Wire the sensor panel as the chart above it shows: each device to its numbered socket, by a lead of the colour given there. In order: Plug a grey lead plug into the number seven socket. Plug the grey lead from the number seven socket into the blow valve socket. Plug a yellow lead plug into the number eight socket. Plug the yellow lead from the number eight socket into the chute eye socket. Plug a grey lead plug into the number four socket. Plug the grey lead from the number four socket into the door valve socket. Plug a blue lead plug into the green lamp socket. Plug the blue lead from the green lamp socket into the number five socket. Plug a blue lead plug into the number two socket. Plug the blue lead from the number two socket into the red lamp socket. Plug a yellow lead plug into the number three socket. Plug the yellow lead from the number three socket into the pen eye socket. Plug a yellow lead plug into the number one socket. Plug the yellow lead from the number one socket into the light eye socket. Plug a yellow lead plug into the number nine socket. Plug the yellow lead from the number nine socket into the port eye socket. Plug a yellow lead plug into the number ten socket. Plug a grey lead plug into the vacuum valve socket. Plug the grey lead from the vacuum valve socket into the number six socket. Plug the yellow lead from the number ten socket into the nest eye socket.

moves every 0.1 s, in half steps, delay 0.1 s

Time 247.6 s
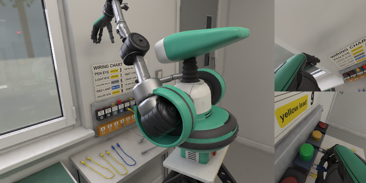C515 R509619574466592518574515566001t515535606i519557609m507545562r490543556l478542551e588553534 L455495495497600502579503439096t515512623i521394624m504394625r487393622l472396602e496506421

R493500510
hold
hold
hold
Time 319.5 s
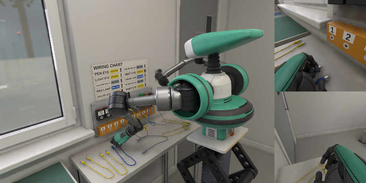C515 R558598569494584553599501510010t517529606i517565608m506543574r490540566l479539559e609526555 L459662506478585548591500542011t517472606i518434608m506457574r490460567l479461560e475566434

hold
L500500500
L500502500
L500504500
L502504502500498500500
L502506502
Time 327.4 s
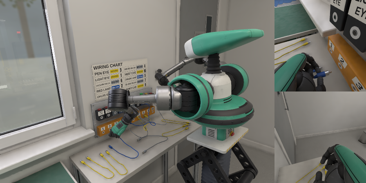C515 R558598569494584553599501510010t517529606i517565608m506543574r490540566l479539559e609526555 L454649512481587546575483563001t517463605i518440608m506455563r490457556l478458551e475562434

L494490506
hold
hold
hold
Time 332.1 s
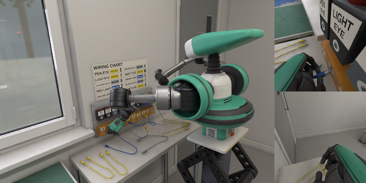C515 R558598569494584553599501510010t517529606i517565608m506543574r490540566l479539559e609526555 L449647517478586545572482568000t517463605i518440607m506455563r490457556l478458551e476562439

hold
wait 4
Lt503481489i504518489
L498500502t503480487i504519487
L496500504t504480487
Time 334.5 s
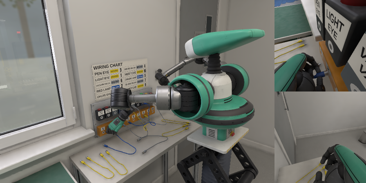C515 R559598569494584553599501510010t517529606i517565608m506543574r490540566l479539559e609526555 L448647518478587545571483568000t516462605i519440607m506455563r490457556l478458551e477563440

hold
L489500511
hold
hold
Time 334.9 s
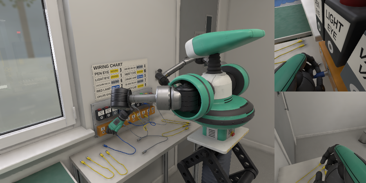C515 R559598569494584553599501510010t517529606i517565608m506543574r490540566l479539559e609526555 L448647518478587545571483568000t516462605i519440607m506455563r490457556l478458551e477563440

L498500502
hold
hold
hold
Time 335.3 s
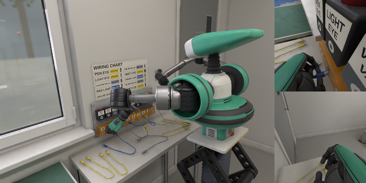C515 R558598569494584553599501510010t517529606i517565608m506543574r490540566l479539559e609526555 L448647518478586545571483568000t516462605i519440607m506455563r490457556l478458551e476563440

hold
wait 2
L498500504
hold
L500498502t506480487
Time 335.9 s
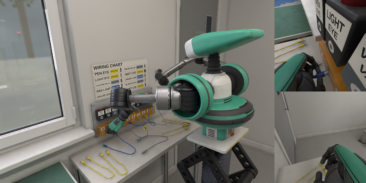C515 R558598569494584553599501510010t517529606i517565608m506543574r490540566l479539559e609526555 L448647518478587545571483568000t516462605i519440607m506455563r490457556l478458551e477563440

L500498500
L500500500
L502498498
hold
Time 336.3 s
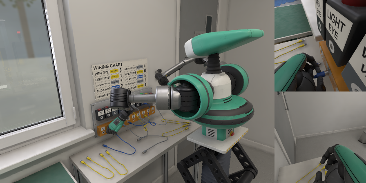C515 R558598569494584553599501510010t517529606i517565608m506543574r490540566l479539559e609526555 L448647518478587545572483568000t517462605i519440607m506455563r490457556l478458551e476562440

L502500498
L502500496
L504498496
hold
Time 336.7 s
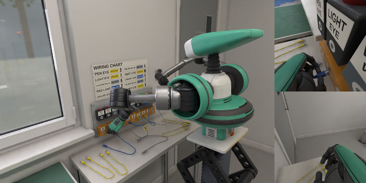C515 R558598569494584553599501510010t517529606i517565608m506543574r490540566l479539559e609526555 L449647518479587545572482567000t518463606i519440607m506455563r490457556l478458551e476562439

hold
Lt503482489i503517489
Lt501492496i501508496
L502500496t500501500i501500500
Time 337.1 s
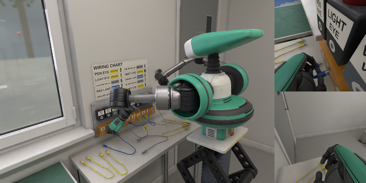C515 R558598569494584553599501510010t517529606i517565608m506543574r490540566l479539559e609526555 L449647518479587545572482567000t519463606i519440607m506455563r490457556l478458551e476562439

L502500496i500499500
Lt500502500i500498500
Lt500502501i500498500
Lt500504501i500496500
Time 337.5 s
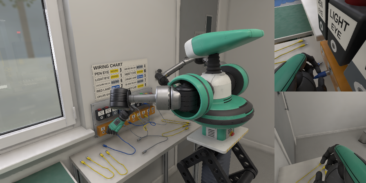C515 R558598569494584553599501510010t517529606i517565608m506543574r490540566l479539559e609526555 L449647517478587545572482568004t519465606i519438608m506455563r490457556l478458551e476562439

hold
Lt500503500m500501502r500501502l500501501
Lt499502499i499500500m500501506r500501504l500502504
Lt499502499m500502507l501503504
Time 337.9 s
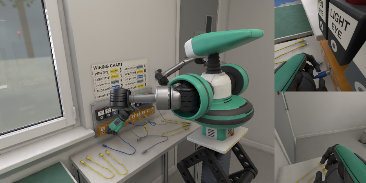C515 R558598569494584553599501510010t517529606i517565608m506543574r490540566l479539559e609526555 L449647517478587545572482568009t519469607i519435608m506455564r490458557l478459551e476562439

Lm500501507r500501506l501501505
Lm500500506
Lr500500503l500500503
Lr500500502
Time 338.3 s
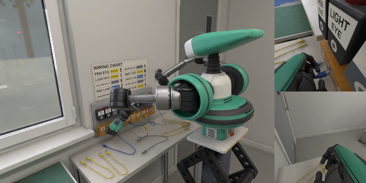C515 R558598569494584553599501510010t517529606i517565608m506543574r490540566l479539559e609526555 L449647517478587545572482568009t518470606i518435608m506457573r490459563l479460557e476562439

Lr500500502l500500502
Lt500501500
L502496498t499502501i499498500
L504492496r500501501
L504486494t500502500
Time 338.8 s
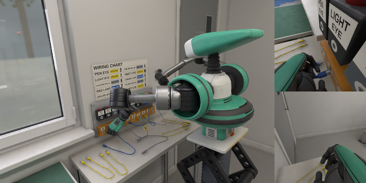C515 R558598569494584553599501510010t517529606i517565608m506543574r490540566l479539559e609526555 L449647517479587545572482568011t517472606i517434608m506456574r490459565l478461559e476562439

L506480492t500501500
L508476492
L508478492
L501482490500502502500
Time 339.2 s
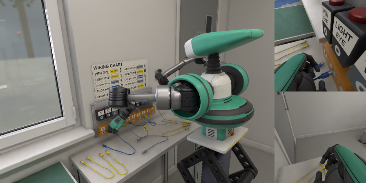C515 R558598569494584553599501510010t517529606i517565608m506543574r490540566l479539559e609526555 L451643516478586545572482568013t517473607i517433608m506456574r490460566l478461559e476560437

L491488487498508506500
L481492481498512508500
L470494470498512508500
L462494462497512510500
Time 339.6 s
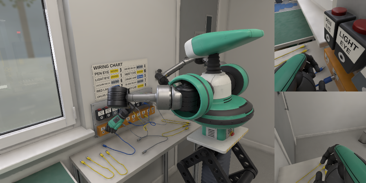C515 R558598569494584553599501510010t517529606i517565608m506543574r490540566l479539559e609526555 L448640512477586546576486563013t517473607i517433608m506456574r490460566l478461559e475559433

L456494459497512510500
L456494457498512508500
L456496457498512508500
L458498462495512510500
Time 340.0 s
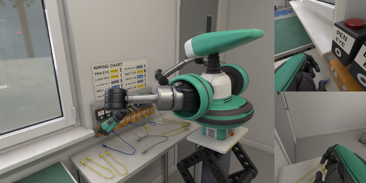C515 R558598569494584553599501510010t517529606i517565608m506543574r490540566l479539559e609526555 L439639504476586546582493556013t517473607i517433608m506456574r490460566l478461559e474558423

L466498470497514510500
L475500481498512508500
L489506489498508506500e500496492
L498516498
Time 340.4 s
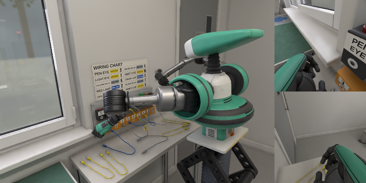C515 R558598569494584553599501510010t517529606i517565608m506543574r490540566l479539559e609526555 L432639498475585546587499549013t517473607i517433608m506456574r490460566l478461559e474558415

L504530502
L504544504
L506552506
L506552506
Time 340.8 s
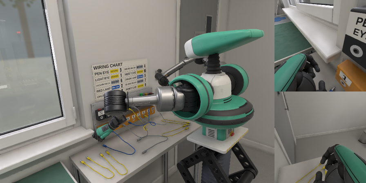C515 R558598569494584553599501510010t517529606i517565608m506543574r490540566l479539559e609526555 L432647498475585546588500548013t517473607i517433608m506456574r490460566l478461559e474560418

L506546506
L505540510
L505532514
L505526516
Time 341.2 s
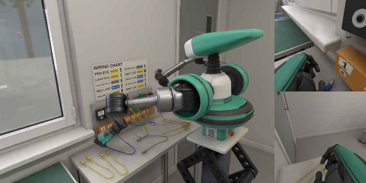C515 R558598569494584553599501510010t517529606i517565608m506543574r490540566l479539559e609526555 L433657500475585546588500548013t517473607i517433608m506456574r490460566l478461559e474565423

L505520516
L503514514
L503510510
L502506506
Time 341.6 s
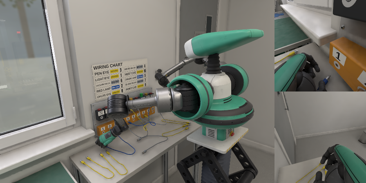C515 R558598569494584553599501510010t517529606i517565608m506543574r490540566l479539559e609526555 L434661504475585546588500548013t517473607i517433608m506456574r490460566l478461559e475568428

hold
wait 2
L500500500
L500500502500496500500
L502502504500490500500
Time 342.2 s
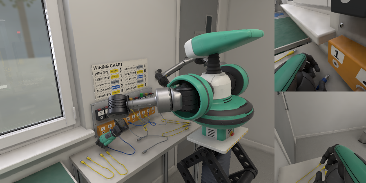C515 R558598569494584553599501510010t517529606i517565608m506543574r490540566l479539559e609526555 L434662504475585546588500548013t517473607i517433608m506456574r490460566l478461559e475568429

L502506504500484500500
L502510504500480500500
L504510504500476500500
L504508504500472500500
